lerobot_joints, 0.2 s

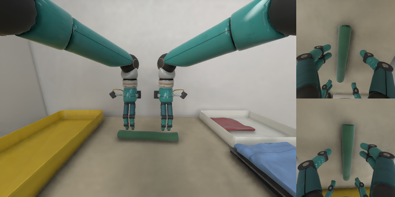R joints 100 23 -94 43 106 -75 -142, 611 -68 82, 0 1 -100, -100 0 0, 71, tips 0 -45 145, 12 44 146, -12 44 147. L joints 101 21 -99 38 111 -74 -146, 619 72 81, 0 0 -100, 100 -1 0, 72, tips 0 45 146, 12 -44 146, -12 -44 147. Torso joints 468. Base. Head 0 14. Camera 201 0 287, 97 0 -25, 0 -100 0
{"right_j1.pos": 99.8, "right_j2.pos": 23.4, "right_j3.pos": -94.1, "right_j4.pos": 43.1, "right_j5.pos": 105.6, "right_j6.pos": -75.0, "right_j7.pos": -142.0, "right_grip.pos": 57, "right_thumb_x.pos": 0.0, "right_thumb_y.pos": -44.9, "right_thumb_z.pos": 145.4, "right_index_x.pos": 11.5, "right_index_y.pos": 43.7, "right_index_z.pos": 146.5, "right_middle_x.pos": -11.5, "right_middle_y.pos": 43.7, "right_middle_z.pos": 146.7, "left_j1.pos": 101.0, "left_j2.pos": 21.1, "left_j3.pos": -99.0, "left_j4.pos": 37.6, "left_j5.pos": 110.8, "left_j6.pos": -74.4, "left_j7.pos": -146.2, "left_grip.pos": 57, "left_thumb_x.pos": 0.0, "left_thumb_y.pos": 45.4, "left_thumb_z.pos": 145.7, "left_index_x.pos": 11.5, "left_index_y.pos": -43.8, "left_index_z.pos": 146.3, "left_middle_x.pos": -11.5, "left_middle_y.pos": -43.6, "left_middle_z.pos": 146.7, "t1.pos": 467.6, "forward.pos": 0.0, "left.pos": 0.0, "turn_left.pos": 0.0, "pan.pos": 0.1, "tilt.pos": 14.3}

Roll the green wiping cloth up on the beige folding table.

{"right_j1.pos": 99.6, "right_j2.pos": 23.3, "right_j3.pos": -94.2, "right_j4.pos": 43.2, "right_j5.pos": 105.4, "right_j6.pos": -74.7, "right_j7.pos": -141.8, "right_grip.pos": 57, "right_thumb_x.pos": 0.0, "right_thumb_y.pos": -45.0, "right_thumb_z.pos": 145.4, "right_index_x.pos": 11.5, "right_index_y.pos": 43.6, "right_index_z.pos": 146.5, "right_middle_x.pos": -11.5, "right_middle_y.pos": 44.3, "right_middle_z.pos": 146.2, "left_j1.pos": 100.6, "left_j2.pos": 21.1, "left_j3.pos": -99.0, "left_j4.pos": 37.8, "left_j5.pos": 110.6, "left_j6.pos": -74.0, "left_j7.pos": -146.0, "left_grip.pos": 57, "left_thumb_x.pos": 0.0, "left_thumb_y.pos": 45.4, "left_thumb_z.pos": 145.7, "left_index_x.pos": 11.5, "left_index_y.pos": -43.5, "left_index_z.pos": 146.3, "left_middle_x.pos": -11.5, "left_middle_y.pos": -44.0, "left_middle_z.pos": 146.7, "t1.pos": 467.6, "forward.pos": 0.1, "left.pos": 0.0, "turn_left.pos": 0.0, "pan.pos": 0.1, "tilt.pos": 14.3}
